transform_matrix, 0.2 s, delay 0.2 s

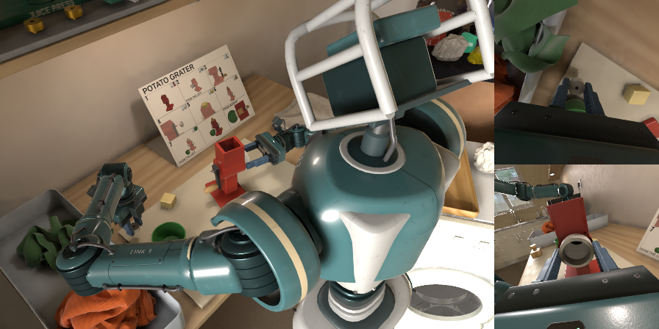R 480 -109 957, 17 99 -1, 99 -17 1, 58. L 521 265 889, 0 -1 -100, 43 -90 0, 28. Base. Camera -185 440 1753, 55 -47 -69, -65 -76 0
right matrix: -0.004 0.986 0.168 0.480 0.006 -0.168 0.986 -0.109 1.000 0.005 -0.005 0.957; gripper: 0.058
left matrix: 0.902 0.433 -0.001 0.521 0.433 -0.902 -0.005 0.265 -0.003 0.004 -1.000 0.889; gripper: 0.028
base: 0.000 0.000 0.000

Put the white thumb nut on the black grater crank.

right matrix: -0.005 0.986 0.169 0.480 0.004 -0.169 0.986 -0.107 1.000 0.005 -0.003 0.957; gripper: 0.045
left matrix: 0.710 0.702 -0.063 0.518 0.677 -0.704 -0.213 0.237 -0.194 0.108 -0.975 0.897; gripper: 0.015
